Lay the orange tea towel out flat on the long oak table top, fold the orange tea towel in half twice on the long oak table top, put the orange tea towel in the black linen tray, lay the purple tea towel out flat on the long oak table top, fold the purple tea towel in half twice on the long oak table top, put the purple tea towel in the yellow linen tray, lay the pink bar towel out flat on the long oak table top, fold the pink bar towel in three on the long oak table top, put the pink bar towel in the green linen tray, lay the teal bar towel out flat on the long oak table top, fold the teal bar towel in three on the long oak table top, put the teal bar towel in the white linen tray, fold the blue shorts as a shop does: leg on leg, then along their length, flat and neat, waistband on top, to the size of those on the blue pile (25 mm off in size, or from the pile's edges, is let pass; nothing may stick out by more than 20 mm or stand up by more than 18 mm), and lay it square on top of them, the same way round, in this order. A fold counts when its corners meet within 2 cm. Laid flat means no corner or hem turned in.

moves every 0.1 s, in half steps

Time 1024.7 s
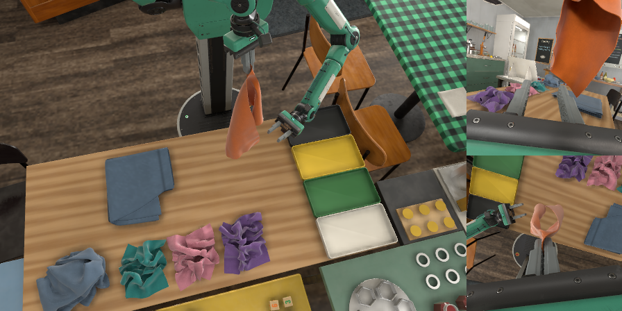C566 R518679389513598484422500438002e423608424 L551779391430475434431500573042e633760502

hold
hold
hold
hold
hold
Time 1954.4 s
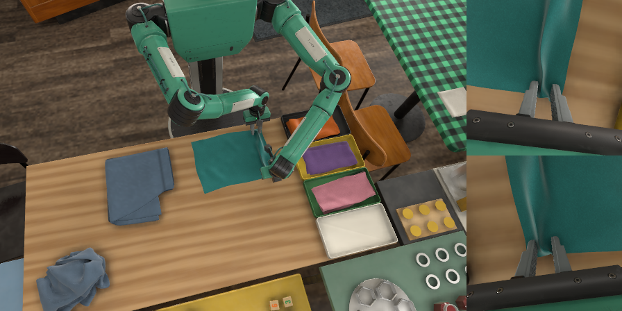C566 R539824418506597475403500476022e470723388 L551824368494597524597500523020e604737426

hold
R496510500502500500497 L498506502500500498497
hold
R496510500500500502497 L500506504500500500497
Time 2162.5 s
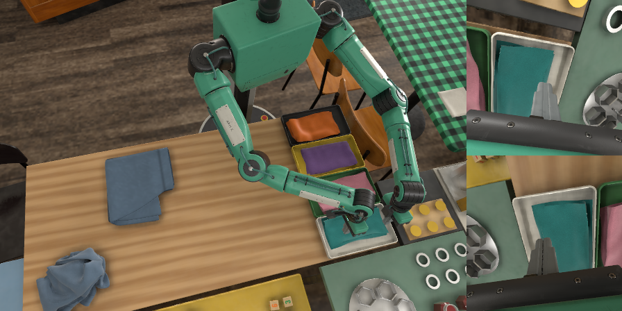C566 R616800301506597477477524594000e527755350 L657800309505597476523476406000e660752416

R489440505494500499540 L507440513494500497540e521476510
R483410508490500497540 L512412519492500497540
R477402510490500497540 L512402521490500497540
R462416502494498499500 L494416520494500501528
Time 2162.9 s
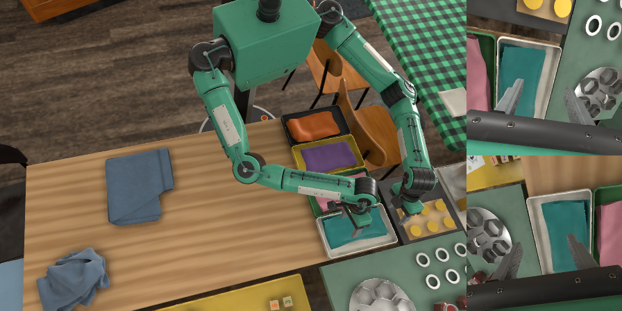C566 R613782302508595470477531593069e523751347 L659782313507595470523469408070e666747420

R435436488500496500500e449480471 L462442518497498510500
R416448478504494500500e433484469 L438460518499496514500
R410450475506492501500 L432464519499494514500
R414448477506492503500 L434462522498494516500
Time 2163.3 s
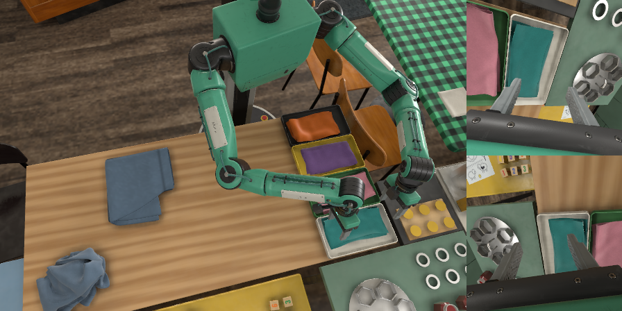C566 R596770298509596473473528592069e509748341 L647773317499595469528471409070e668746421

R414448477504492502500 L435466524500494516500
R414446475504492502500 L436466522500496516500
R412446473504492502500 L434466520499496514500
R412448473504492502500e435464484 L434466520499496514500
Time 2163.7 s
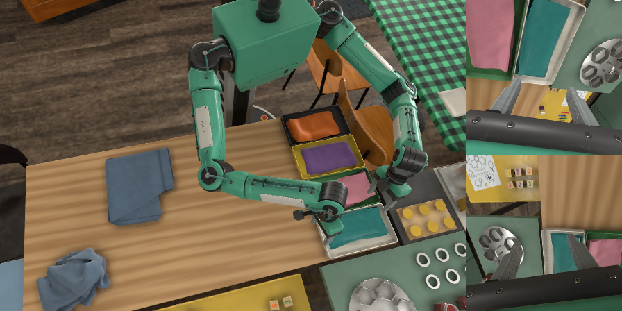C566 R578759292509597476467526591069e495744337 L633766321490594468535473410070e667747421

R414450475504494502500e427450485 L434466522498496516500
R414450475504494500500e425442487 L434464522498494516500
R416450478504492500500e428448493 L436464520500494516500
R416450478504492502500e434448497 L438464520500496516500
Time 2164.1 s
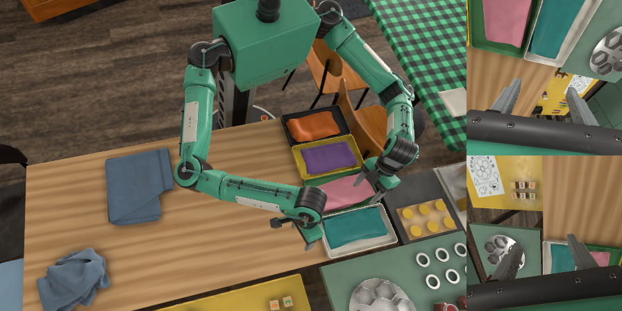C566 R559749287509597479462523589069e478733334 L619758325480592467542477412070e665749420

R418448478504492502500e444454500 L438464520498496516500
R435460484504494500500e460472502 L452474517499496512500
R468480495 L477486510e496496496
hold
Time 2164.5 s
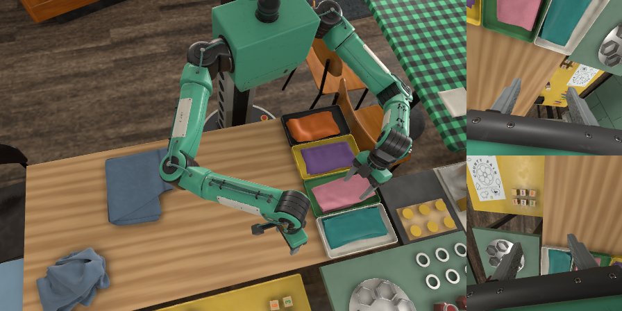C566 R548742283510598481459521589069e468726335 L611754327475591466545480413070e664749418

R504498502
hold
hold
hold
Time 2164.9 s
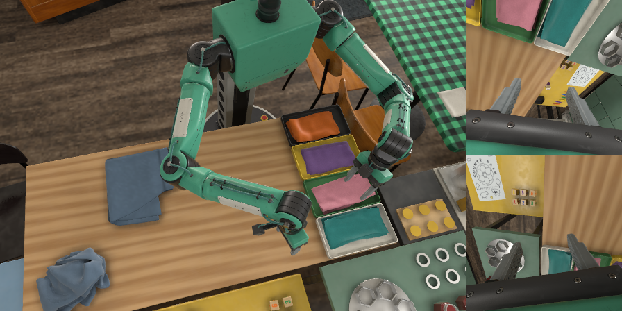C566 R548743283509598481459521589069e468726335 L611754327475591466545480413070e664749418

R501498506 L500496504
L502498504
L502498504
hold
hold
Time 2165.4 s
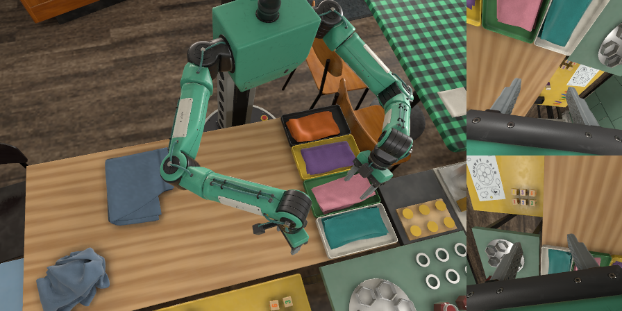C566 R549743284509598481459521589069e468726335 L611754328475591466545480413070e664749418

B500499500
B499494499
B498487498
B497481497
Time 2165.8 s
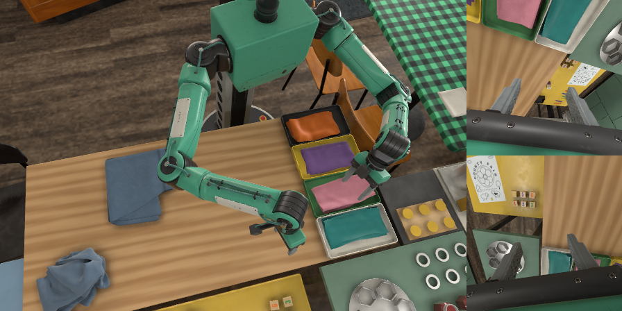C566 R545742283509598481459521589069e465726334 L608754327474590466545480413070e661749417

B496475496
B495468495
B494462494
B493456493
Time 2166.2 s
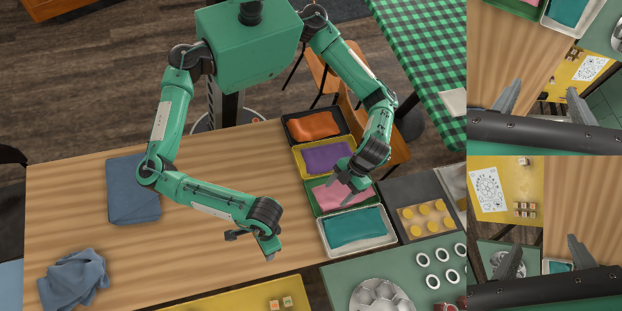C566 R527743278509598481460521589069e451726331 L591754321474591467543480412070e648749412

B493451491
R496498502500500500500 B492447491
B491442490
B490438490
